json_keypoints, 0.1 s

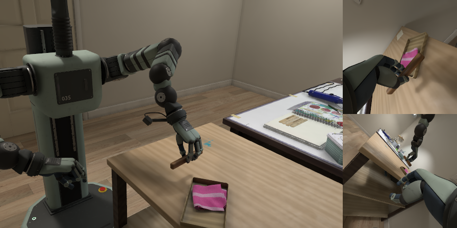R 478 -152 32, 17 39 -91, 39 82 42, 16, tips 13 20 104, 13 59 105, 5 37 62, -8 33 55. L 631 140 88, 10 5 -99, -99 -6 -10, 8, tips 14 -27 104, 21 -48 105, 3 -48 105, -11 -48 102. Camera 1144 -387 544, -69 61 -39, 64 76 5
{"right": {"points": [457.8, -198.3, 140.8, 471.1, -166.3, 24.6, 485.0, -137.0, 39.7], "thumb": [12.9, 19.6, 104.4], "index": [13.0, 59.5, 105.1], "middle": [5.3, 36.5, 62.5], "ring": [-8.1, 33.4, 55.3]}, "left": {"points": [619.2, 133.5, 207.3, 617.2, 139.0, 86.7, 645.0, 140.8, 89.5], "thumb": [13.8, -27.2, 104.2], "index": [21.4, -47.5, 104.9], "middle": [3.0, -48.0, 104.6], "ring": [-10.6, -47.8, 102.0]}}

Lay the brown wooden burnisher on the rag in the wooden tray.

{"right": {"points": [457.8, -198.6, 140.8, 471.1, -166.4, 24.6, 484.9, -137.2, 39.7], "thumb": [12.9, 19.7, 104.4], "index": [13.0, 59.2, 105.1], "middle": [5.3, 36.6, 62.7], "ring": [-8.1, 34.2, 55.0]}, "left": {"points": [655.3, 113.2, 207.4, 660.5, 120.0, 87.3, 679.8, 124.3, 90.0], "thumb": [14.6, -56.2, 90.4], "index": [16.4, -30.2, 96.6], "middle": [3.6, -40.5, 101.0], "ring": [-9.9, -43.4, 100.6]}}
